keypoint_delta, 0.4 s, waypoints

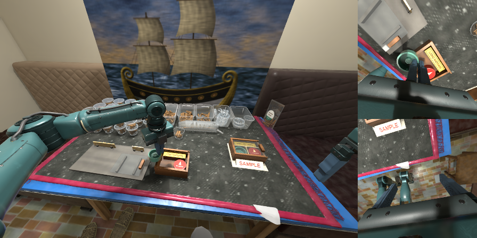R 377 259 155, 0 100 0, 99 0 -15, 110. L -79 400 364, 0 100 0, 85 0 52, 5. Base. Camera 495, 0 55 83, 100 0 0

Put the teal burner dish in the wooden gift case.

R500500500500500499500501500 L539513500497500498506501504 B500500500
